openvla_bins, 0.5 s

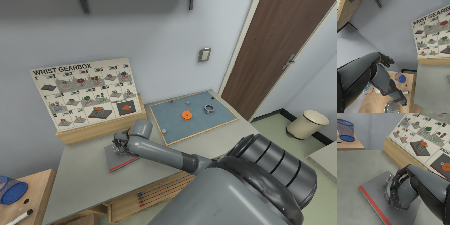R -230 179 581, -19 81 56, -79 -46 41, 3, tips 18 31 108, 25 57 109, 6 45 63, -14 42 56. L -438 35 205, 0 71 71, 88 33 -34, 96, tips 17 13 122, 29 -106 123, 6 -107 125, -18 -107 121. Base. Head -38 45. Camera 602, 0 -71 -71

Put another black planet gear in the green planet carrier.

123 127 128 129 160 160 0 128 128 128 128 128 128 128 128 128 128 128 128 128 128 128 128 128 128 255 128 128 128 128 128 128 128 128 128 128 128 128 128 128 128 128 128
